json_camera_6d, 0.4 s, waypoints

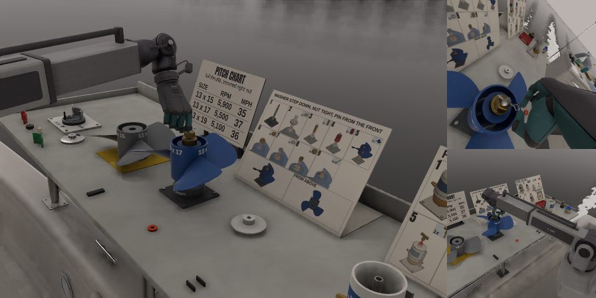R -124 -43 1235, -14 88 45, 54 45 -71, 0, tips 18 36 104, 20 58 104, 7 33 70, -8 29 64, -17 31 57. Base. Camera 1470, 4 -92 -39
{"arm": {"position": [-0.124, -0.043, 1.235], "rotation": [0.829, -0.147, 0.540, 0.542, 0.452, -0.709], "gripper": 0.000, "thumb": [0.018, 0.036, 0.104], "index": [0.020, 0.058, 0.104], "middle": [0.007, 0.033, 0.070], "ring": [-0.008, 0.029, 0.064], "little": [-0.017, 0.031, 0.057]}, "base": [0.000, 0.000, 0.000]}

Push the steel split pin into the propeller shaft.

{"arm": {"position": [-0.117, -0.045, 1.239], "rotation": [0.831, -0.144, 0.537, 0.550, 0.349, -0.759], "gripper": 0.000, "thumb": [0.018, 0.040, 0.101], "index": [0.021, 0.052, 0.101], "middle": [0.007, 0.033, 0.069], "ring": [-0.008, 0.029, 0.063], "little": [-0.016, 0.031, 0.057]}, "base": [0.000, 0.000, 0.000]}
